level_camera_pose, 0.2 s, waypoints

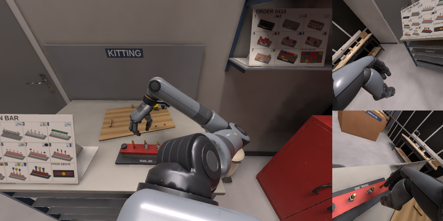R -111 413 400, 0 100 0, -83 0 -56, 28, tips 17 25 123, 26 69 125, 6 69 125, -13 40 66. L -456 286 -292, 0 100 0, 87 0 -49, 32, tips 17 -22 124, 26 -71 124, 6 -71 124, -13 -40 67. Base. Head -77 36. Camera 1415, 0 59 80, 100 0 0
R472603350500600500417500444028t500500500i500500500m500500500r500500500 L386572177500600500587500451032t500500500i500500500m500500500r500500500 B500500500 E500500

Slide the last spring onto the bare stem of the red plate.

R469602359500600500409500458028 Lr500500499
